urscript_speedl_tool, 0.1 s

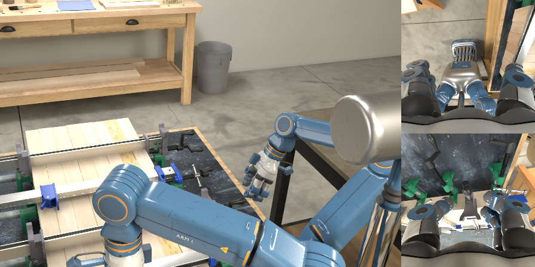R 198 822 1128, -42 90 -10, 14 -4 -99, 44, tips 0 -34 116, 15 33 118, -15 33 118. L -90 662 575, 0 100 0, -37 0 93, 115, tips 0 72 116, 15 -71 117, -15 -71 117. Camera 1081, 3 50 87, 100 -6 0

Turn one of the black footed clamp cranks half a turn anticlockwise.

speedl(in_tool([0.003, -0.006, 0.093, 0.04, -0.02, -0.03]), a=5) # right
rq_move(181) # right
set_thumb([0.000, 0.014, 0.000]) # right
set_index([0.000, -0.012, 0.000]) # right
set_middle([0.000, -0.012, 0.000]) # right
speedl(in_tool([0.000, 0.000, 0.000, 0.00, 0.00, 0.00]), a=5) # left
rq_move(0) # left
set_thumb([0.000, 0.000, 0.000]) # left
set_index([0.000, 0.000, 0.000]) # left
set_middle([0.000, 0.000, 0.000]) # left
